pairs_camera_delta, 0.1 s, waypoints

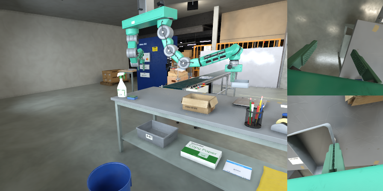R 693 -101 1200, 4 97 24, -83 -10 55, 2. L -36 -369 2180, 4 97 24, 66 15 -73, 104. Base. Camera 1102, -4 -97 -24

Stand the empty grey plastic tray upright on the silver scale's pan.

R: position x=-1 y=+1 z=-1 rotation rx=+0.0 ry=+0.0 rz=-0.1 grip=-2 | L: position x=-2 y=+1 z=+0 rotation rx=-0.1 ry=+0.0 rz=+0.2 | base forward=+59 left=-11 turn_left=+4.3
